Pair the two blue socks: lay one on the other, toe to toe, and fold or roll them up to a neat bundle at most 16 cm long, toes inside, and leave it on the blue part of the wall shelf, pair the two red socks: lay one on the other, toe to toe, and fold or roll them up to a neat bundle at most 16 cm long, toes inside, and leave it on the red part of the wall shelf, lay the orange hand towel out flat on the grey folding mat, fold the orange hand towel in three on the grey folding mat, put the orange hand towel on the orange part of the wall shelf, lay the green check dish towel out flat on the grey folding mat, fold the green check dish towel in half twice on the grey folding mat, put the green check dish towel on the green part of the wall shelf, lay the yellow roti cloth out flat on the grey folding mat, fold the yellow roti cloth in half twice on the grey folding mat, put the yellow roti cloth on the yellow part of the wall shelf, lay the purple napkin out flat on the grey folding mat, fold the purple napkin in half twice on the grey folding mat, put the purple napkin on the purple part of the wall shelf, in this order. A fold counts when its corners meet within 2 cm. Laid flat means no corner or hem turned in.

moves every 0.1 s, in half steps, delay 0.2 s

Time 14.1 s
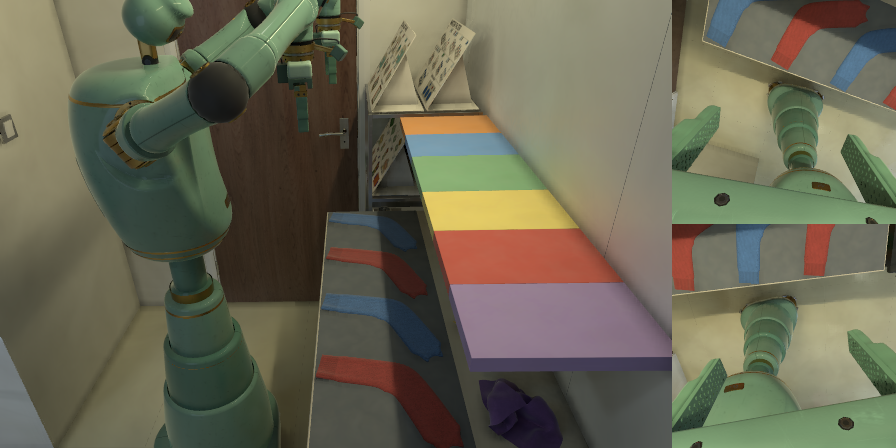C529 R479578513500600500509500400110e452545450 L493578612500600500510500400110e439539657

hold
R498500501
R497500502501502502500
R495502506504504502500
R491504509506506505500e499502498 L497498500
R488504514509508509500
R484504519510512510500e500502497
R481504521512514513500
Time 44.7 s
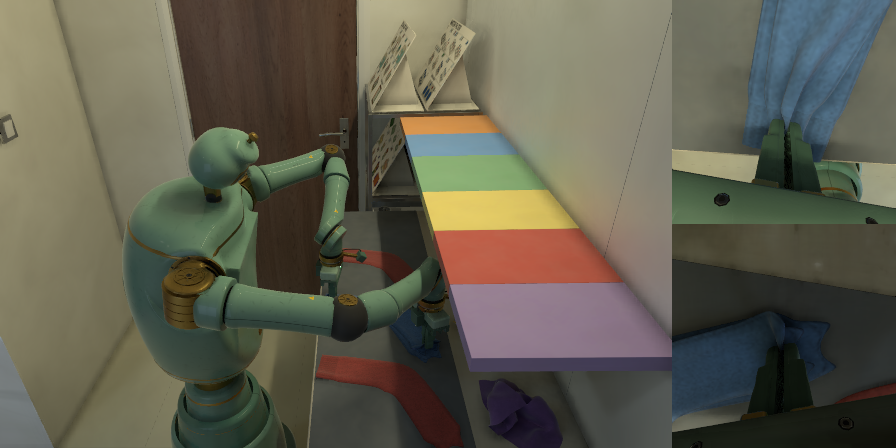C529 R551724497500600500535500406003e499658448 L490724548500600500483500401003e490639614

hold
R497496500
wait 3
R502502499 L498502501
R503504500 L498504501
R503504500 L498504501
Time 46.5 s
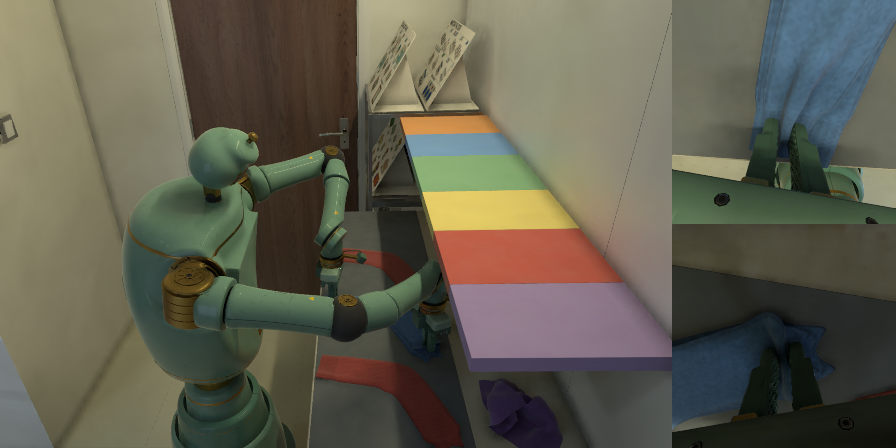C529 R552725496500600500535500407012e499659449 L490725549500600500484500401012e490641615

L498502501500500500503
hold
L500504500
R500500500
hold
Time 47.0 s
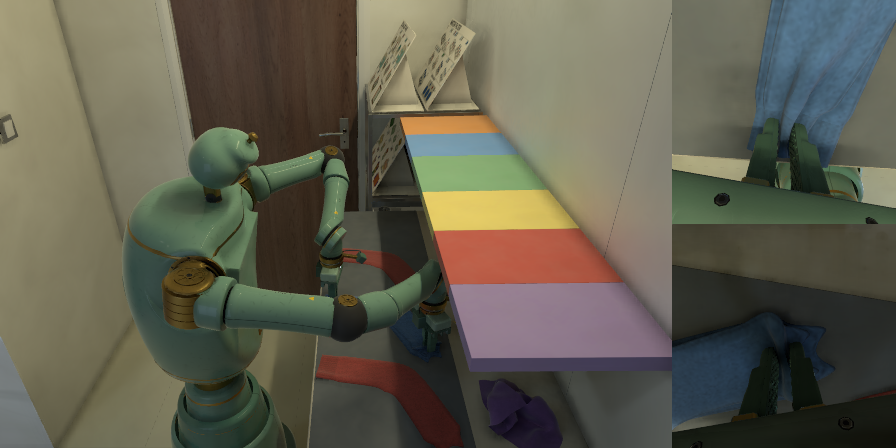C529 R552725496500600500536500407012e499659449 L490725549500600499484499401012e490641615

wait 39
R500500500500500500534 L500504500500500500534
hold
hold
hold
L497502500
hold
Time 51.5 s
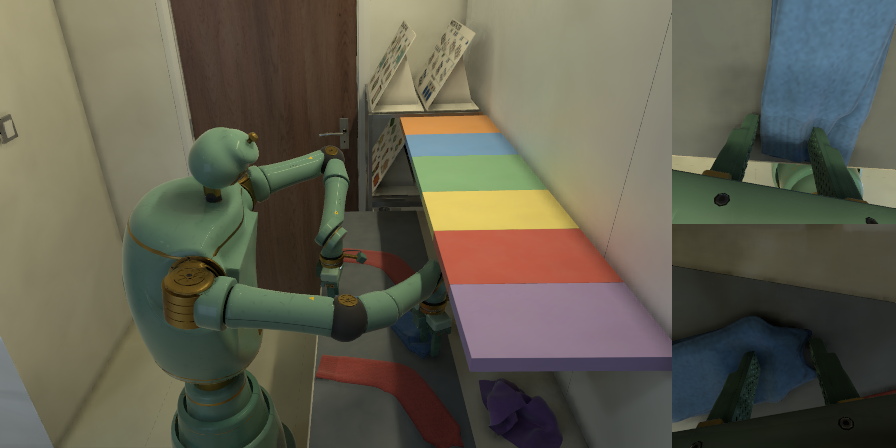C529 R552725496500600500536500407046e499659449 L490725549500600499484499401046e490641615

hold
R497472502 L497478500
R494444502500500500509e503462488 L496452498502502499509
R491438501501500494500 L499434498
R488444501503500488513 L502424503501500502513
R486450501507500485500 L509420509501500502500
R481454501508500484512 L515422514500500500512
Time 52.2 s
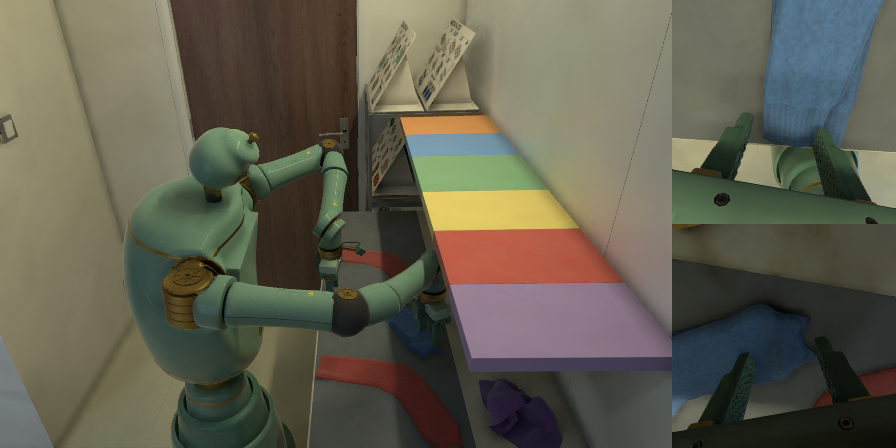C529 R551715497503600500536499407067e499651443 L490714549500600499483500401067e487631616

R477460499507500483500 L523424518500500500500
R476468498506500484510 L531428522503502500510
R474480499507500485500 L534434527
R476488500505500487500 L531444527
R486494501503500493500 L517468517
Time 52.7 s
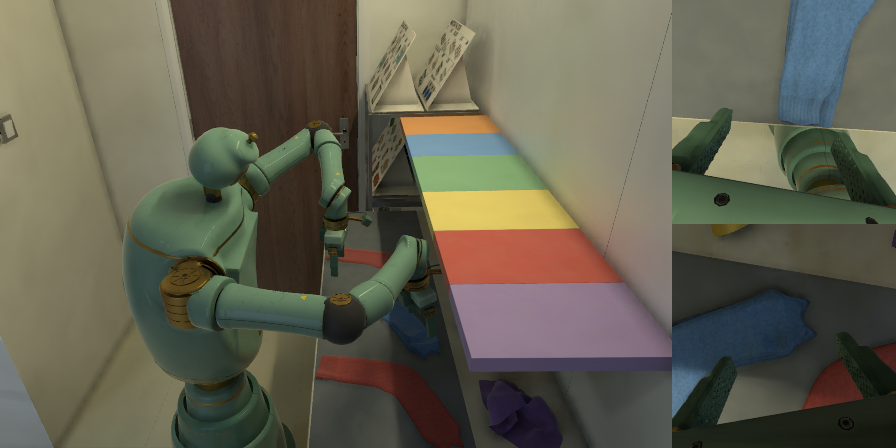C529 R545703497521597508535500406090e497646430 L497692555500600500482500402090e479620622

L505490506
hold
R497500500
R497500500
hold
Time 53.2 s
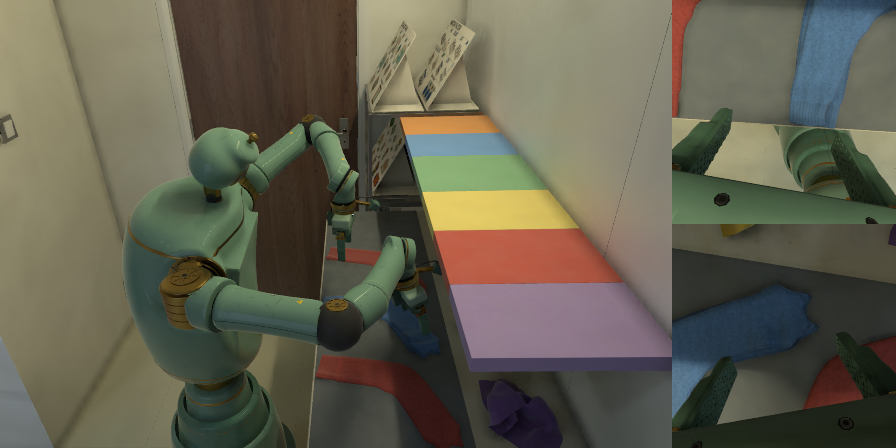C529 R543703497524597509535500406090e496646428 L500688557500600500482500402090e477618623

hold
R503512500500500503493 L508498519500510500500
R507524503498500504484 L516496540500520500500
R508528504497500507500 L519498550498526501500
R510528503496500508491 L519500550500528500500
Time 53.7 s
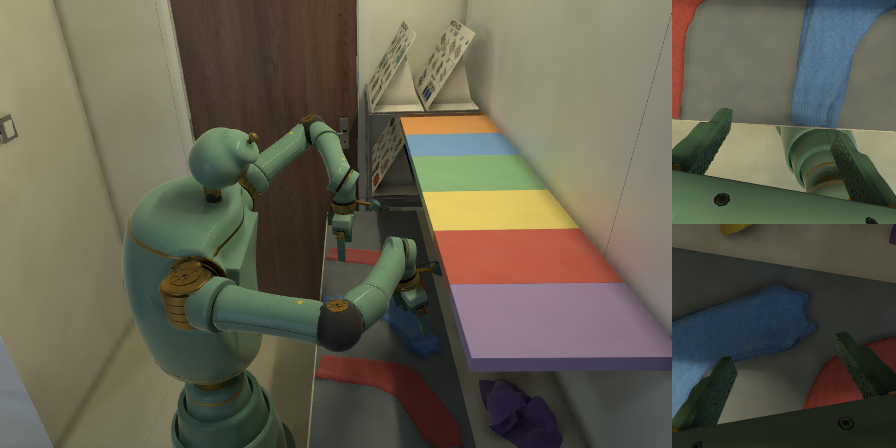C529 R543705497522597508535500406075e496647429 L501687560500600500477500403090e475620627

R510530500496500508500 L521498549500530500500
R512530499496500508489 L522496551500532500500
R512528499497500510500 L521496554500534500500
R510526500497500510496 L520496552499534498500
R510524500497500507500 L521498546498534497500
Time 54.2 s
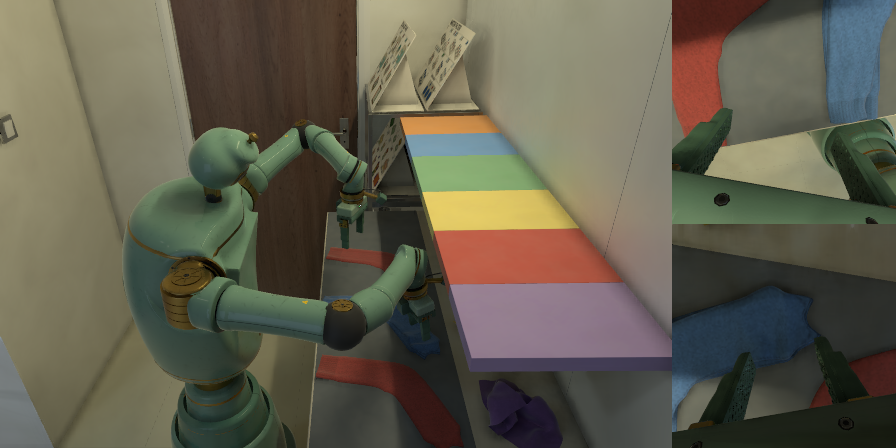C529 R547713497514599505535499406054e498652436 L507687574499600499450499413090e468627636

R509522499497500507500 L521500544497534495500
R509520499497500507500 L519504543495534494500
R507520500497500507500 L519506543493534493500
R506518501498500504500 L519508540491532494500
R506514498498500504500 L520510538493532493500
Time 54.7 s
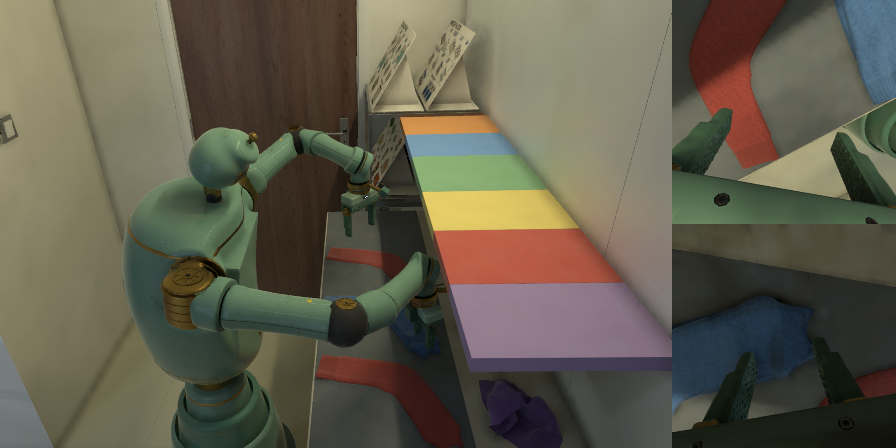C529 R550720497506600502536500407050e499656442 L513687587502600495424498435090e460635642

R506510498496500505500 L518512532493530493500
R504508499498500504500 L513514525494526495500
R503506500498500504500 L512512523494524495500
R503504500498500504500 L510510520494522495500
L504506512496514498500
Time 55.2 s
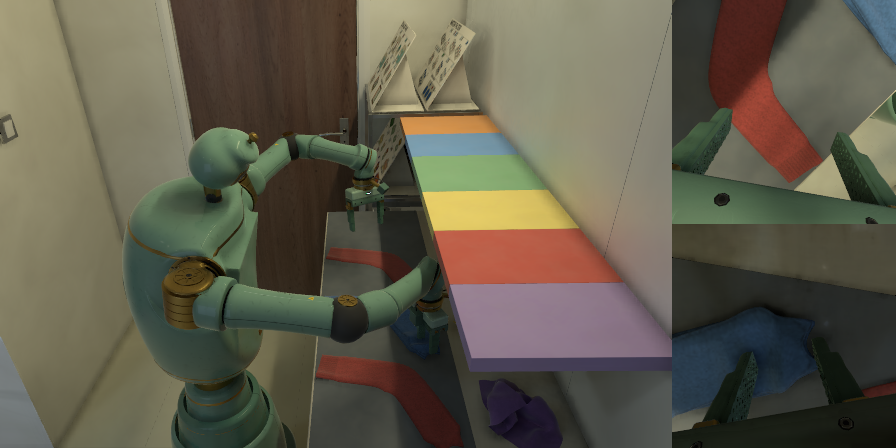C529 R551724497502600500536500407050e499658447 L518691596505599486409499459090e456640645

hold
L500498500
hold
hold
R500502500
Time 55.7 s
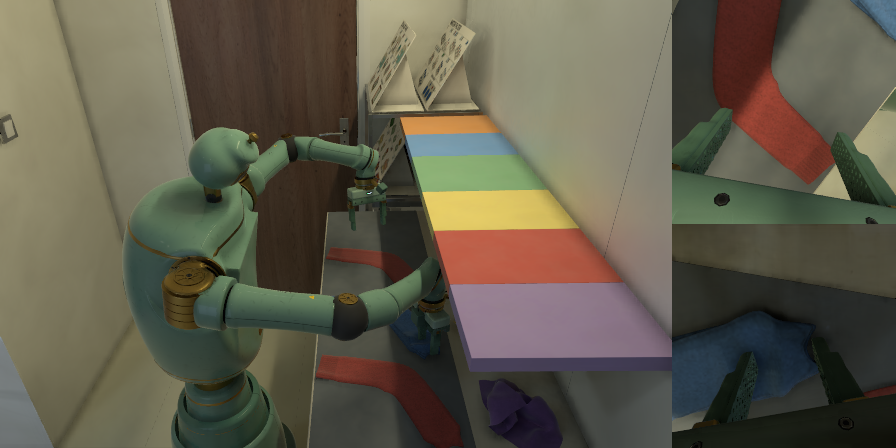C529 R552724497500600499536499407050e499658448 L519692599505598483406499467090e455641646

R500504500
R500504500
R499506498
R499506498
R500504500500500500491
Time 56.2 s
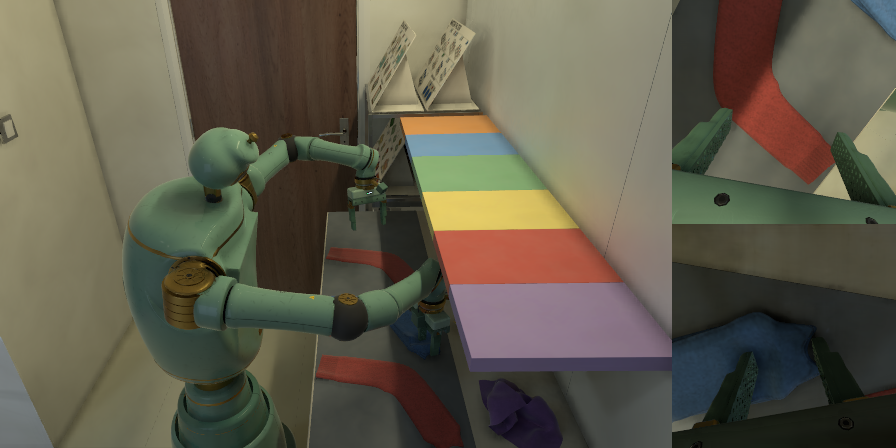C529 R552725497500600499536499407050e499659449 L519692599505598483406499467090e455641646

R497506502
R496504505500500500490
R497504507
R496506508
R496504505498500501490
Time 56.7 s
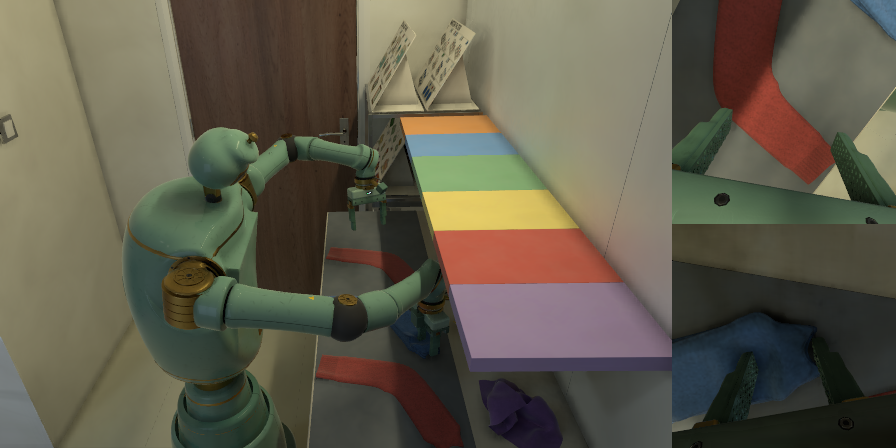C529 R551725498500600500536500407040e499659449 L519692599505598483406499467090e455641646

R495504506498500501490
R496506505499502498490
R496506508499500498490
R496504505498500501490
R496504508498500501490
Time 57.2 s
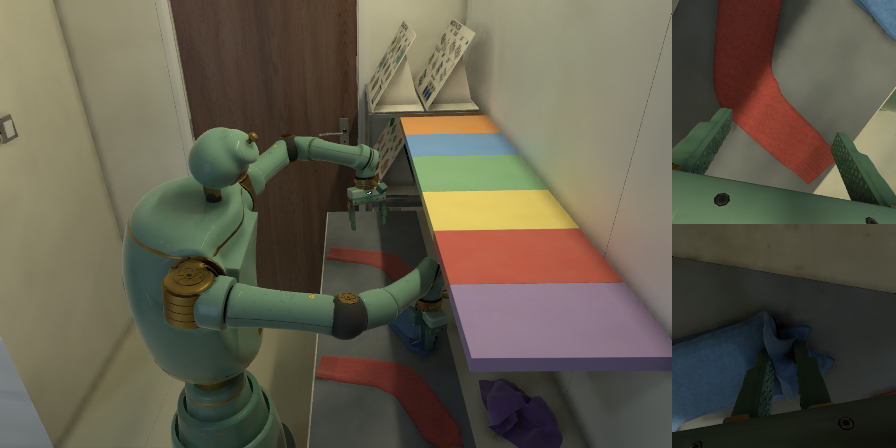C529 R551725500501600500535500406020e499659450 L519692599505598483406499467090e455641646

R497506507500500500495
R495506506500500500495
R496504505
hold
hold
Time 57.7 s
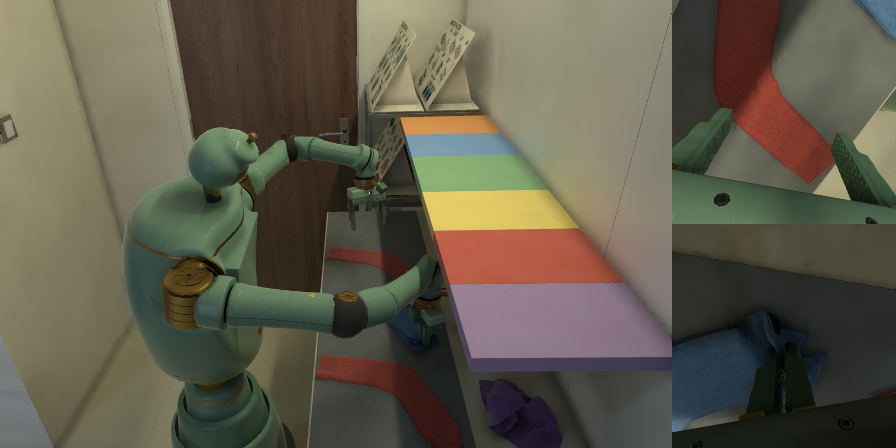C529 R550725502500600499535499406004e499659451 L519692598505598483406499467090e455641646

R499504498500500500490
hold
hold
R498492501500498500500
R497478502500494500500
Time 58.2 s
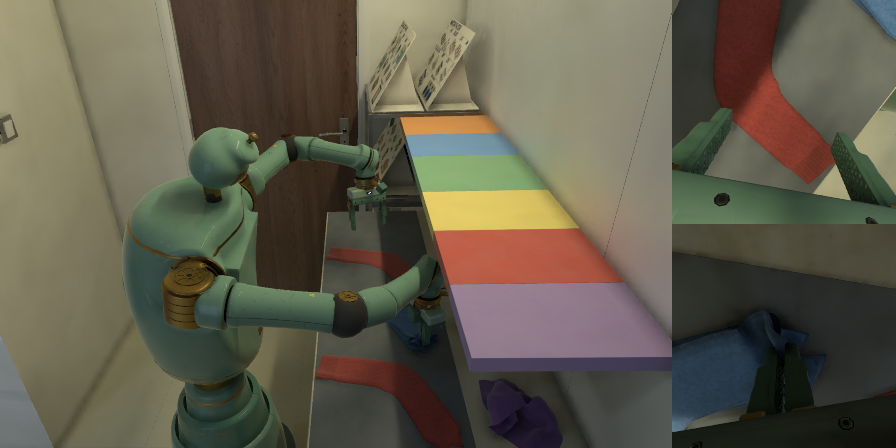C529 R550725502500600500535500406004e499659451 L519692599505598483406499467090e455641646

R495468503500494500500
R492466506500494500500
R491464509498492501500
R491462509498488501500
R489464513500488500500
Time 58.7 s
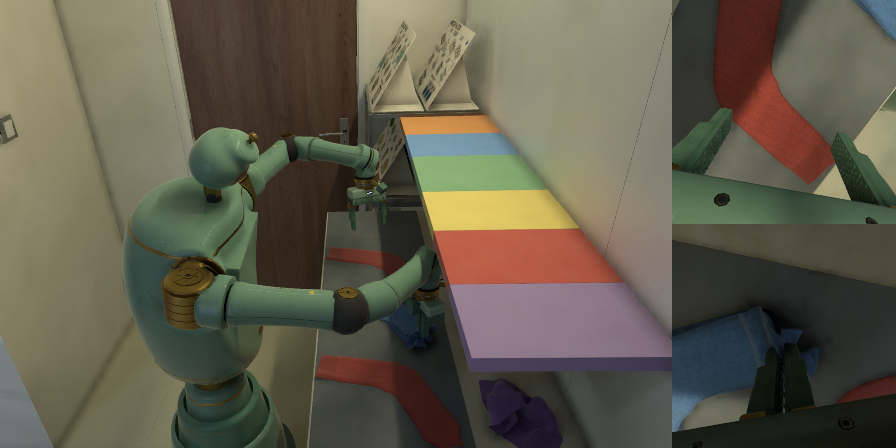C529 R549718503500600499541499409004e500654451 L519692599505598483406499467090e455641646

R486466515500488500500
R483472517501488502500
R484476516500488500500
R490486510
R495496503
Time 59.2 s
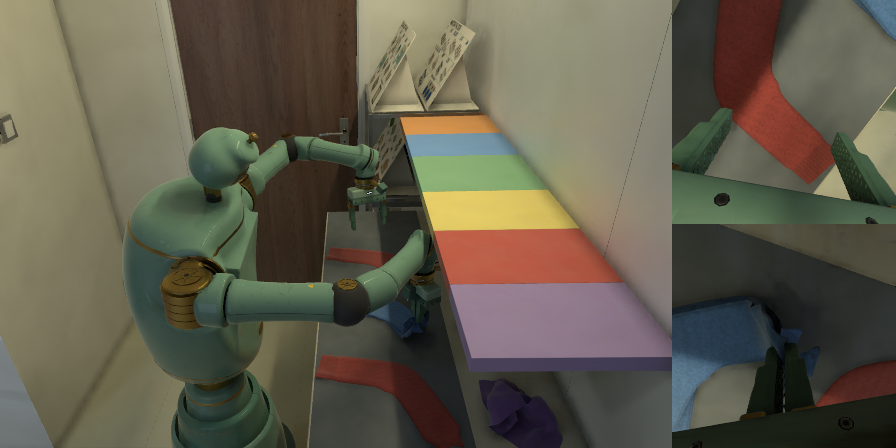C529 R545709507500600499551499414004e500650451 L519692599505598483406499467090e455641646

hold
hold
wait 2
R490492507499492498500
R482486516498484494500
R478482521499482491500
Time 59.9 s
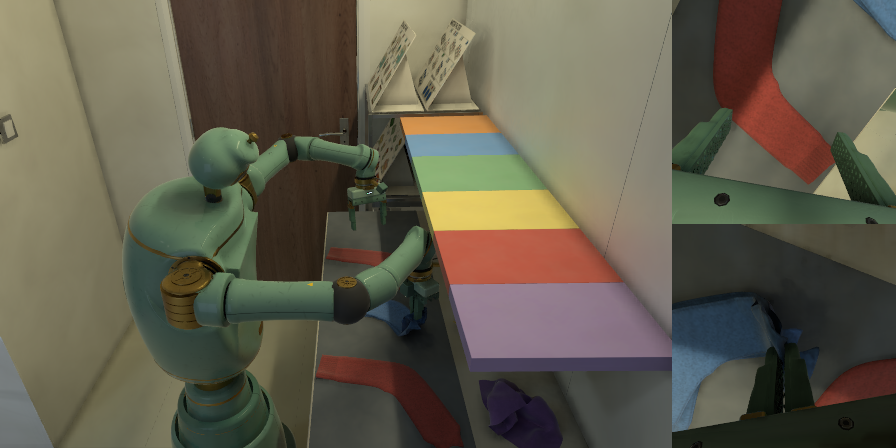C529 R543708509501600499555498416004e500649451 L519692599505598483406499467090e455641646

R479482522499482491500
R476486525499480491500
R473488527497480492500
R474490529497480492500
R473490531497480492500
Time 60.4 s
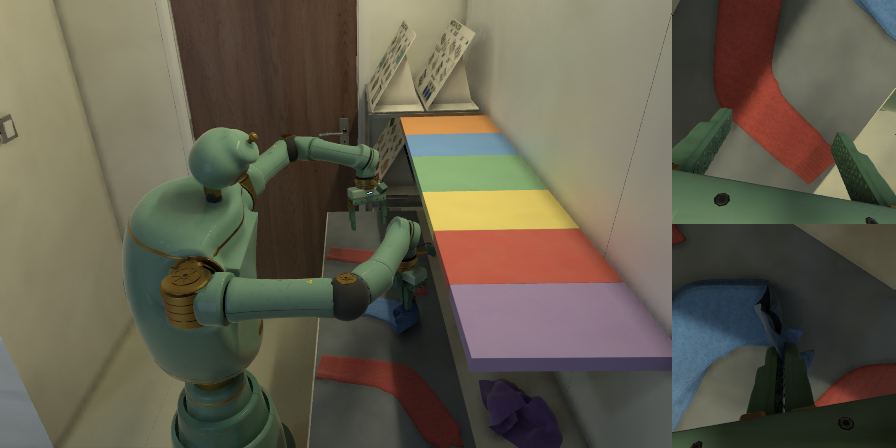C529 R538704515509600498567492426004e500647451 L519692599505598483406499467090e455641646

R472490533496480491500
R470492534496478491500
R467494533496478491500
R467496533496480488500
R466500534495480489500
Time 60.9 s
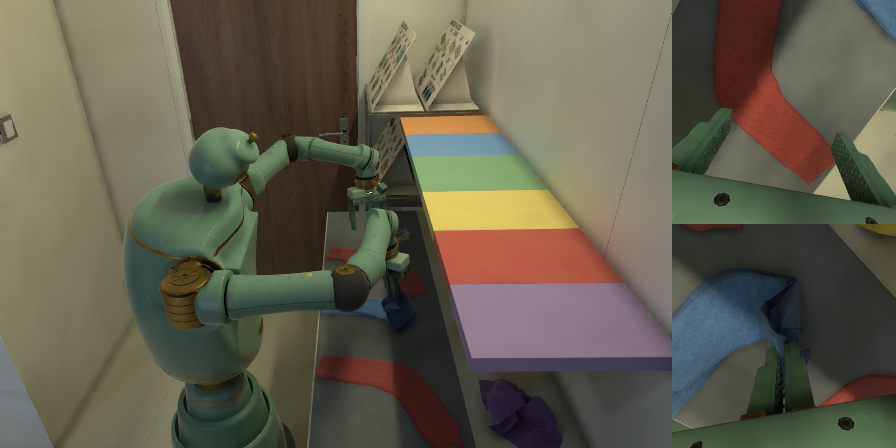C529 R530702524519598497579483442004e500645456 L519692599505598483406499467090e455641646

R466504534493480490500
R466508534493480490500
R467512533495480489500
R471516531493480487500
R473520527493482487500
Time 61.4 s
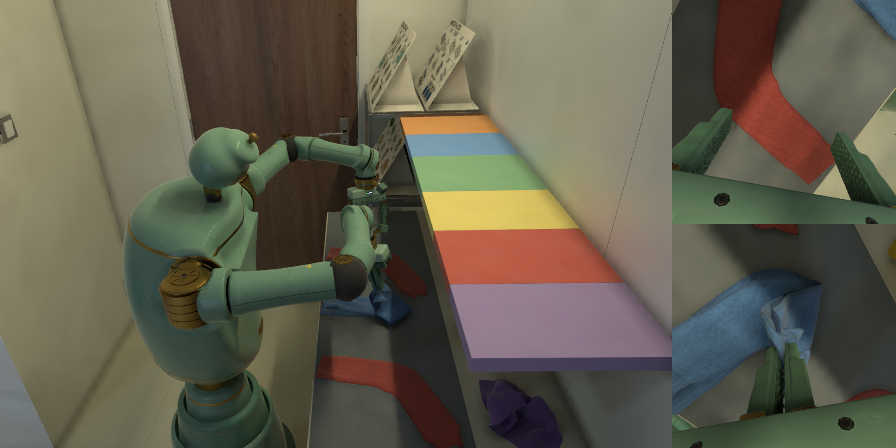C529 R520705534531595496587470461004e500644464 L519692599505598483406499467090e455641646

R473524524493482487500
R476528522492484489500
R481532518492486489500
R486532515495488489500
R488532514497490492500
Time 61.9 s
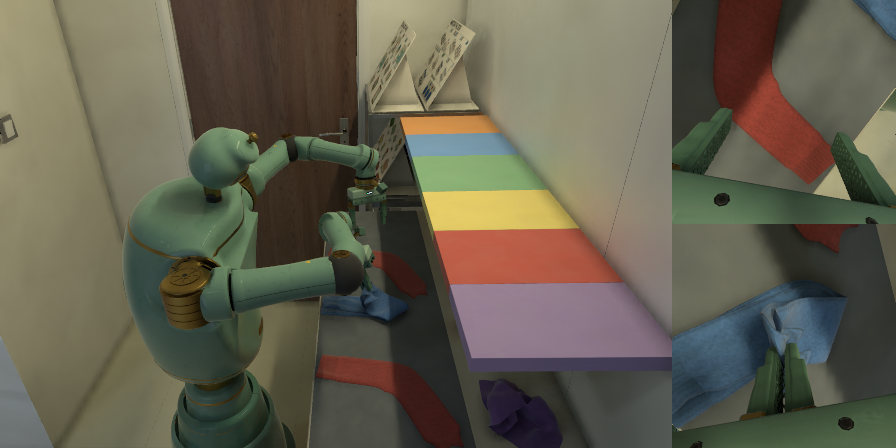C529 R514712541542591495588458477004e498648472 L519692599505598483406499467090e455641646

R490534510497492495500
R493534507497494495500
R495530506497494495500
R497516502
R497504500
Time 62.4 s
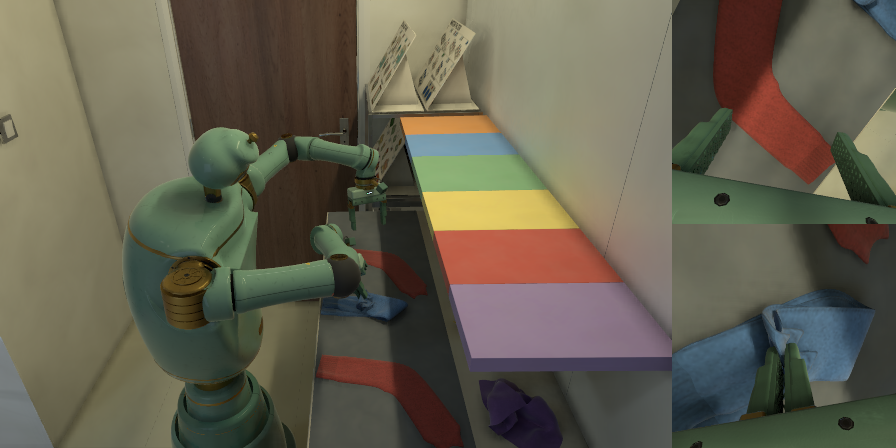C529 R512721543547588494587453484004e496654477 L519692599505598483406499467090e455641646

hold
hold
hold
R491492501500500500522
R482484503500500500540
R480480502
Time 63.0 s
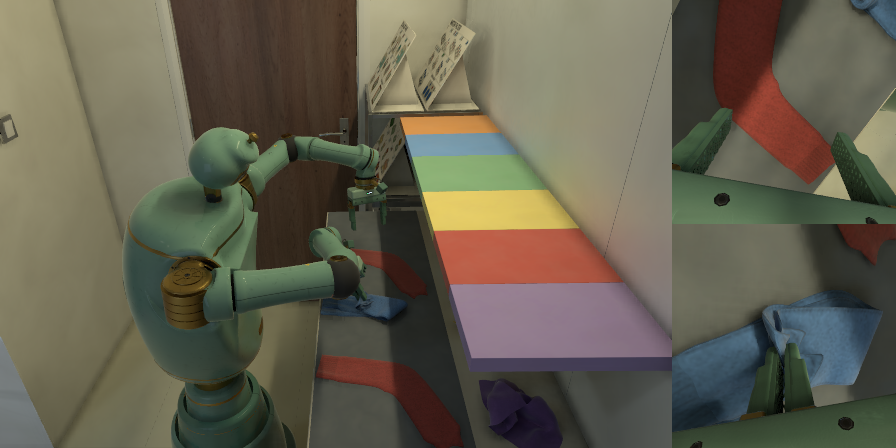C529 R511721543547588495587453484022e496653477 L519692599505598483406499467090e455641646

R480480500500500500513
R483480500
R484478502498500501513
R484478502
R486480501500500500500
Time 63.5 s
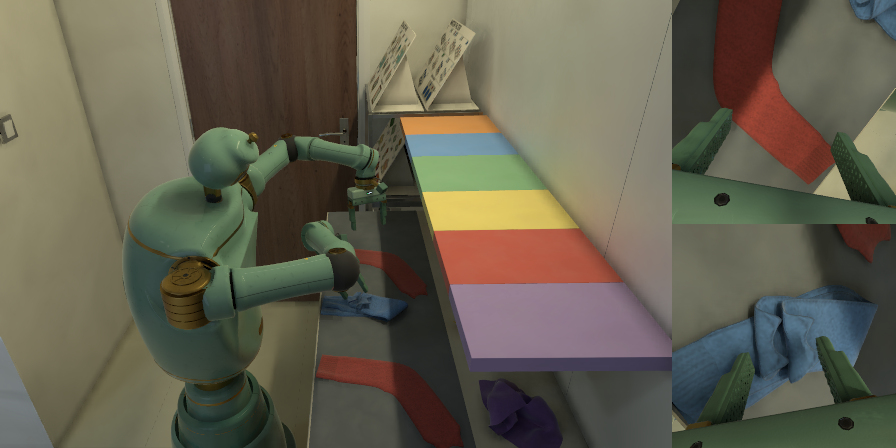C529 R506715544547588495587453484070e496649479 L519692599505598483406499467090e455641646

R492486499
R497494500
hold
hold
hold
hold
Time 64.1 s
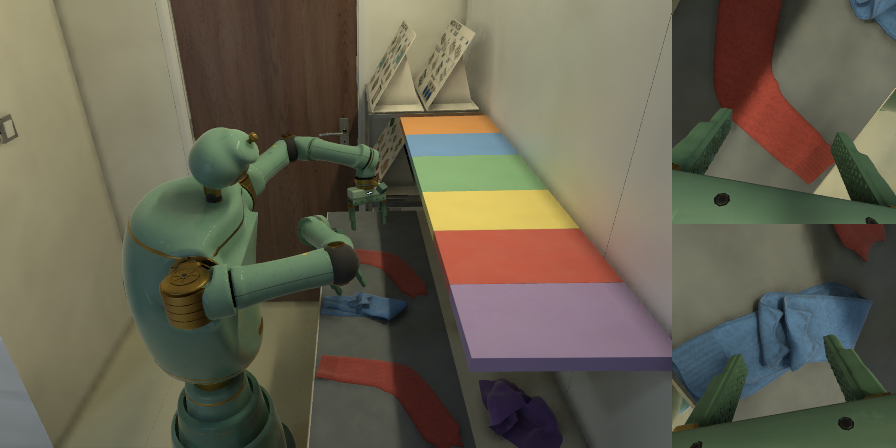C529 R505713544547588495587453484070e496646479 L519692599505598483406499467090e455641646

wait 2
R501472492500500507500
R506446484502500516500
R507440475504500522500
R507444468503500525508
R510454459502500523500
R514466451502502523517
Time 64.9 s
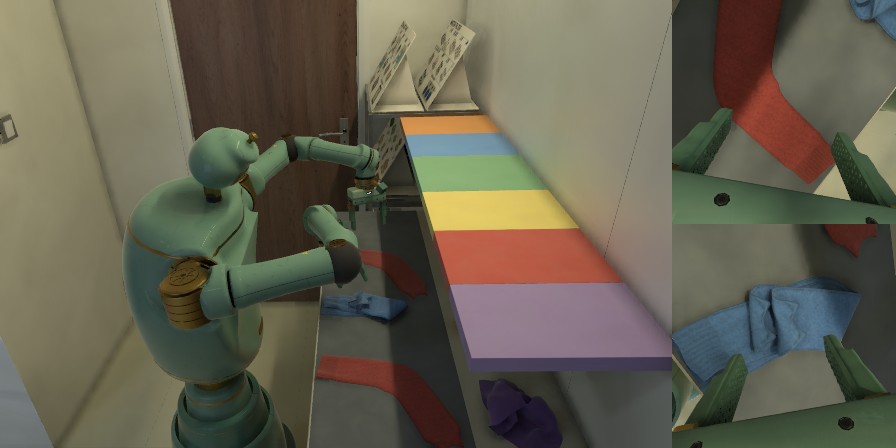C529 R506702540535594496592465483070e498640470 L519692599505598483406499467090e455641646

R520474439502502523500e508504433
R526476430502502523507
R527482424501502522500
R527484421501500519506
R527490424501500519500
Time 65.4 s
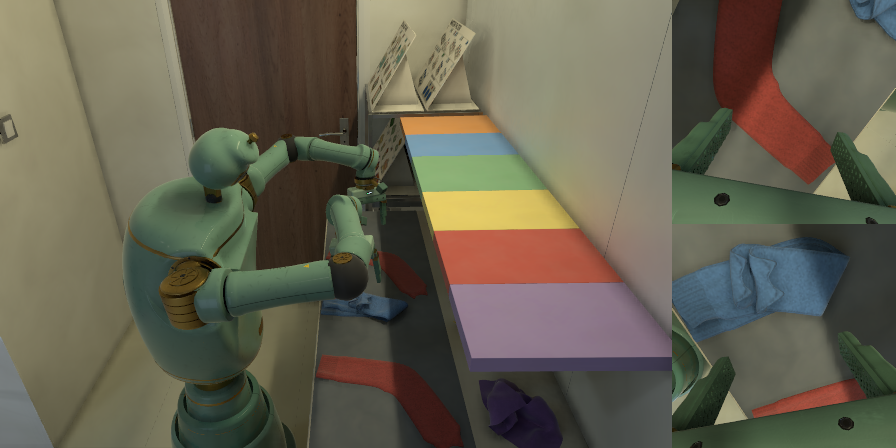C529 R511693524514599498597486482094e500639450 L519692599505598483406499467090e455641646

R523494432502502516500
R512496459500502510500
R503498488
hold
hold
